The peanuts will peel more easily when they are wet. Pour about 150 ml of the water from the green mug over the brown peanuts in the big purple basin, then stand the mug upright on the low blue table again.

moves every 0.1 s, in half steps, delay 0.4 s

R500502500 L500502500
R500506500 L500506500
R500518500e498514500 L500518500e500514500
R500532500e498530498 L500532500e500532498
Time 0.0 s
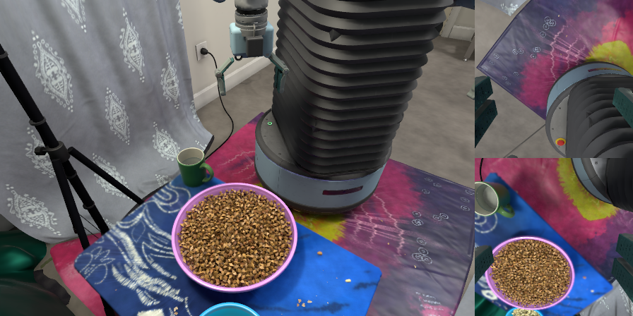C541 R507577397500600500599500514120e485527453 L641576385500600500401500486120e633536442

R500546500e498544500 L500546500e500546500
R500556500e502548500 L500556500e500546502
R500558500e504548501 L500558500e500546502
R500550500e500546500 L500552500e500546500
R500546500e498544500 L500546500e500546500
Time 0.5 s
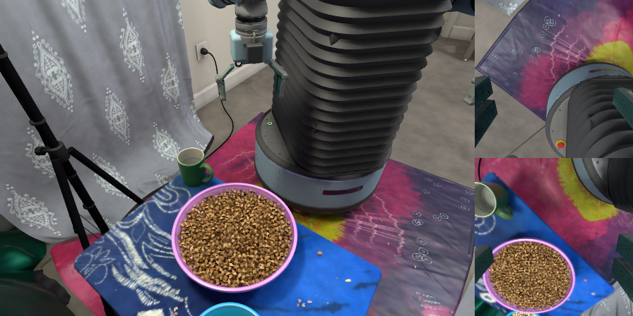C541 R507582397500600500599500514120e485532453 L641582385500600500401500486120e633541442

R500546500e498544500 L500544500e500544500
R502546500e498544500 L500544500e500544500
R502544500e498542498 L500544500e500544498
R500544500e498542500 L500546500e500542500
R500544500e496542497 L500546500e500544500
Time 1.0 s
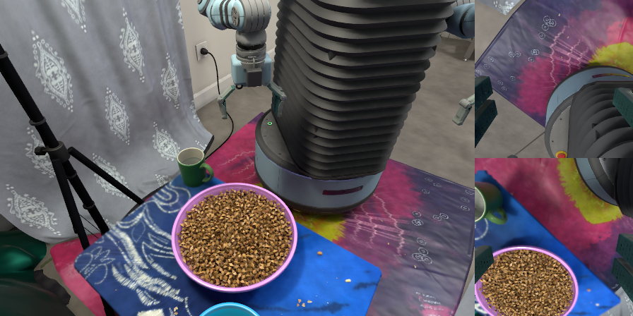C541 R507595397500600500599500514120e486544453 L641595385500600500401500486120e633553443

R500540500e495540497 L500540500e500544498
R500530500e491536494 L500530500e501542496
R500518500e493522494 Le501524496
hold
hold
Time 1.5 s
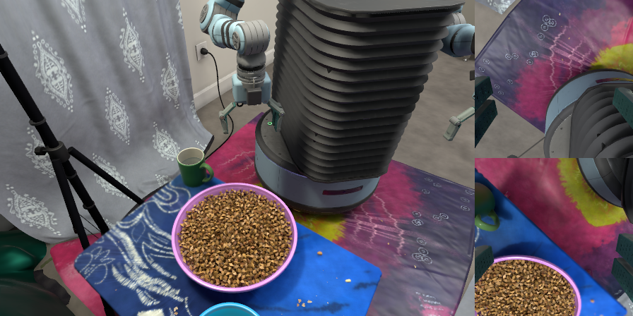C541 R507606397500600500599500514120e486556453 L641606385500600500401500486120e633564443

L500506500
hold
hold
R494504499502498500500
R486504499502494502500
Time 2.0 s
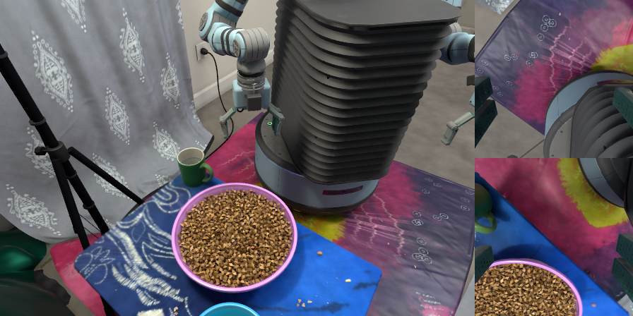C541 R507608397500600500599500514120e485558453 L641607385500600500401500486120e633567442

R471508500505486503500 L500502500
R457512501507480506500
R445516499511474508500
R439516500512468509500
R437518499512466511500
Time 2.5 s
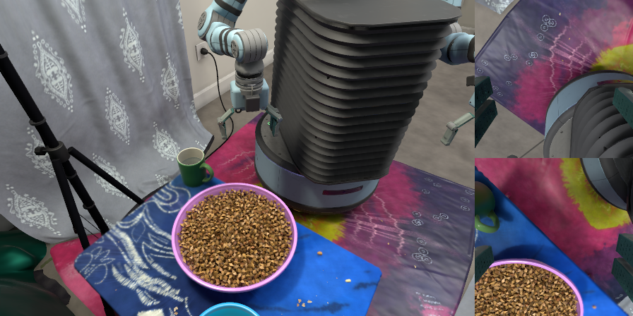C541 R504608397499600502598501519120e483557452 L641608385500600500401500486120e633567442

R439518500512466511500
R443520500512466511500
R449520502512466511500
R453522502512466513500
R456522503512464513500
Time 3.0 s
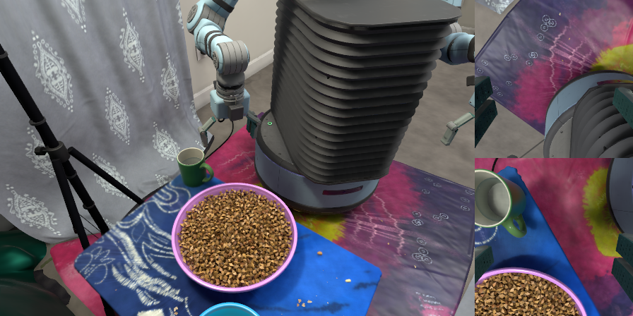C541 R489612397490599511589504545120e478553448 L641608385500600500401500486120e633567442

R462524504512464513500
R467524503512466513476
R471526504514466513500
R477524503512466511500
R483522505510470510500
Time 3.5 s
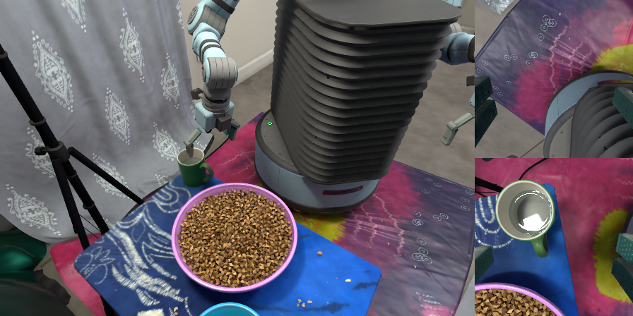C541 R477617397478596517571504570120e480554446 L641608385500600500401500486120e633567442

R487518503509476508500
R493516503505482507500
R496512501503488505500
R500506500502494502500
hold
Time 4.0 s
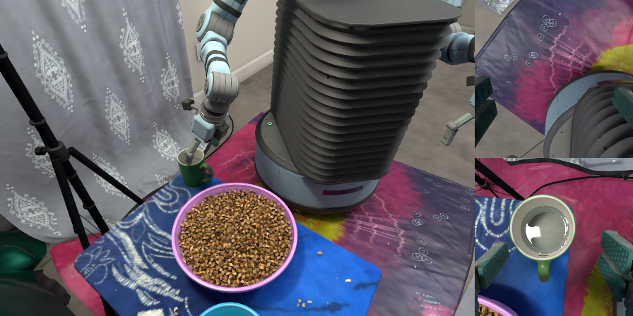C541 R471623398465592519549500587096e485558446 L641608385500600500401500486120e633567442

R500502500
hold
hold
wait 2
R500504500
hold
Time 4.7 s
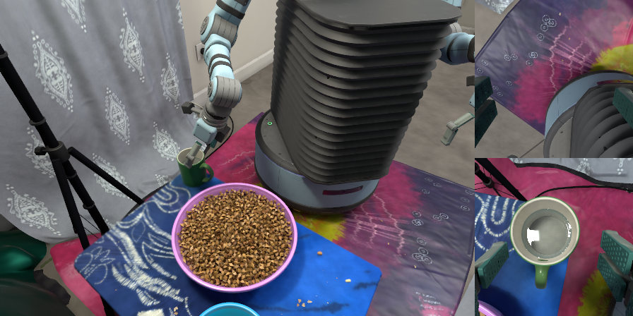C541 R470624399462591519544500590096e486559446 L641608385500600500401500486120e633567442

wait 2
R495506495500496500500
R489512494500492500500
R482528496500490500500
R479542502498490500500
R479548504
R480546506
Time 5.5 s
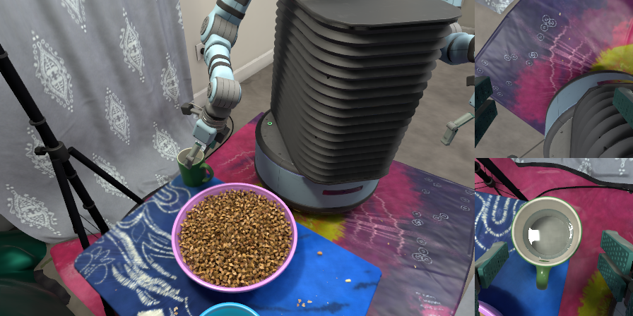C541 R469625398462591518542500591096e487559446 L641608385500600500401500486120e633567442

R485540505
R489530506
R491520504
R496512501
R498508500
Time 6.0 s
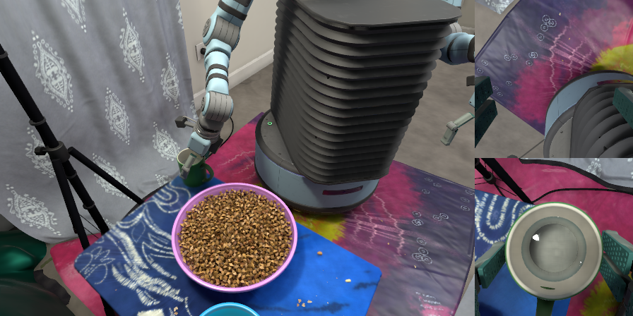C541 R464636399461591516538500593096e489560445 L641608385500600500401500486120e633567442

hold
hold
R500502500500500500460
R500502500500500500460
R500502500500500500460
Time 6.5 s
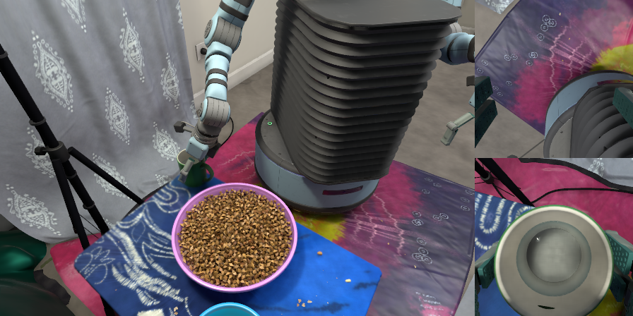C541 R463639399461591516538500593096e489561444 L641608385500600500401500486120e633567442

R500502500500500502460
R500502500500500502460
R500502500500500500490
R498502500500500500490
R500502500500500500490
hold
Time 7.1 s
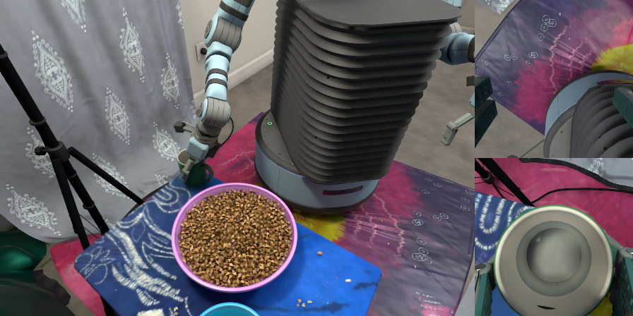C541 R463639399461591516538500593077e489561444 L641608385500600500401500486120e633567442

hold
hold
hold
R500492500
R500480500
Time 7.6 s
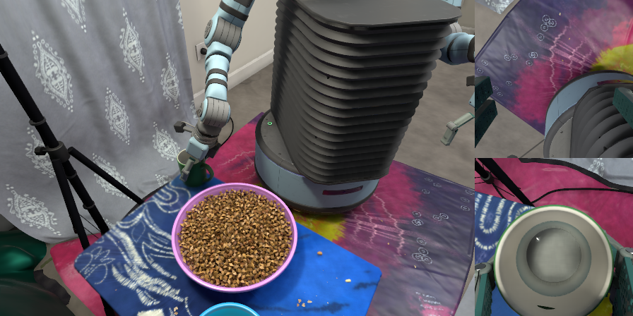C541 R463639399461591516538500593077e489561444 L641608385500600500401500486120e633567442

R500460498
R501442496498500500500
R505420487491504494500
R514410474484508489500
R526418452477510483500
R539434432473510482500
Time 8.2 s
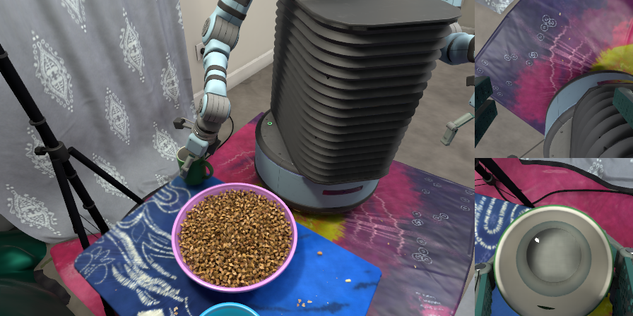C541 R463633399461591515538501593077e485558447 L641608385500600500401500486120e633567442

R548456416475510483500
R552472405477508485500
R556482399479508485500
R558486398480506488500
R558490396482506490500
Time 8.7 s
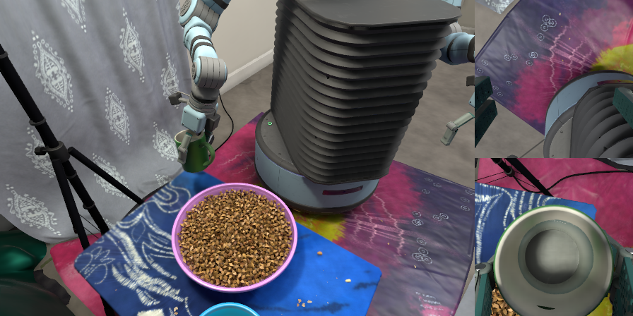C541 R468615390471596502544511589077e474549447 L641608385500600500401500486120e633567442

R560494396482506490500
R560496398482504490500
R560496398483504492500
R558496398485504493500
R558496400485504493500
